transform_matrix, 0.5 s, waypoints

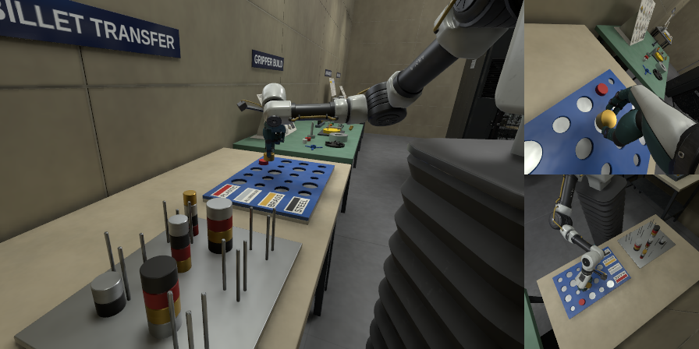R 340 -648 90, 0 0 -100, -10 -99 0, 31, tips 14 24 124, 24 70 125, 5 70 125, -10 43 56, -22 42 51. Base. Camera 368 284 339, 0 -94 -34, -100 -1 3
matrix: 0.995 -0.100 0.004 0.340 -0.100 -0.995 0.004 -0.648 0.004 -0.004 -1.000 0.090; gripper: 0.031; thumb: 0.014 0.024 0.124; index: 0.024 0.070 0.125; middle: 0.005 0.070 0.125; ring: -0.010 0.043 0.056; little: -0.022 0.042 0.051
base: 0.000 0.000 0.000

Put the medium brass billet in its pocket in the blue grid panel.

matrix: 0.765 -0.644 0.001 0.235 -0.644 -0.765 0.000 -0.740 0.001 -0.001 -1.000 0.072; gripper: 0.017; thumb: 0.017 0.057 0.111; index: 0.021 0.051 0.119; middle: 0.005 0.052 0.118
